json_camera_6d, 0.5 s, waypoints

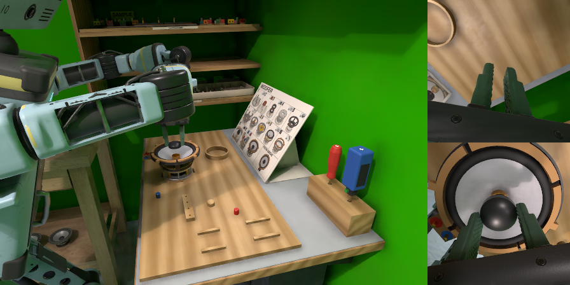R -138 -2 888, 2 91 42, 100 -2 -1, 44. L -122 -147 1065, 3 91 42, -84 -20 50, 15. Base. Camera 505, -3 -91 -42
{"right": {"position": [-0.138, -0.002, 0.888], "rotation": [-0.006, -0.419, 0.908, 1.000, -0.024, -0.005], "gripper": 0.044}, "left": {"position": [-0.122, -0.147, 1.065], "rotation": [-0.537, 0.365, -0.761, -0.843, -0.201, 0.499], "gripper": 0.015}, "base": [0.000, 0.000, 0.000]}

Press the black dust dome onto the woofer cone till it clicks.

{"right": {"position": [-0.138, 0.004, 0.891], "rotation": [-0.007, -0.424, 0.906, 1.000, -0.025, -0.004], "gripper": 0.039}, "left": {"position": [-0.121, -0.147, 1.064], "rotation": [-0.537, 0.367, -0.760, -0.843, -0.201, 0.498], "gripper": 0.015}, "base": [0.000, 0.000, 0.000]}
